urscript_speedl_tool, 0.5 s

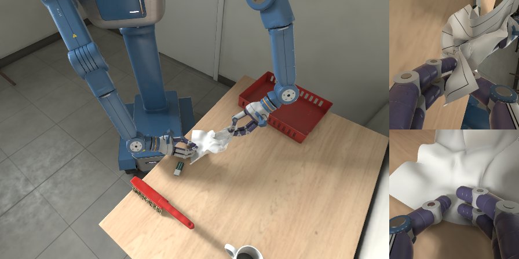R -21 780 500, 92 36 12, 19 -17 -97, 6, tips 0 -12 145, 12 11 147, -12 11 147. L 140 690 519, -70 69 -19, -71 -66 22, 0, tips 0 6 146, 12 -5 147, -12 -3 148. Camera 799, -1 80 61, 100 2 0

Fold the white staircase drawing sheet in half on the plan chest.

speedl(in_tool([0.000, 0.000, 0.000, 0.00, 0.00, 0.00]), a=5) # right
rq_move(237) # right
set_thumb([0.000, 0.000, 0.000]) # right
set_index([0.000, 0.000, 0.000]) # right
set_middle([0.000, 0.000, 0.000]) # right
speedl(in_tool([-0.015, -0.020, -0.008, -0.01, 0.06, -0.20]), a=5) # left
rq_move(255) # left
set_thumb([0.000, 0.000, 0.000]) # left
set_index([0.000, 0.000, 0.000]) # left
set_middle([0.000, 0.000, 0.000]) # left
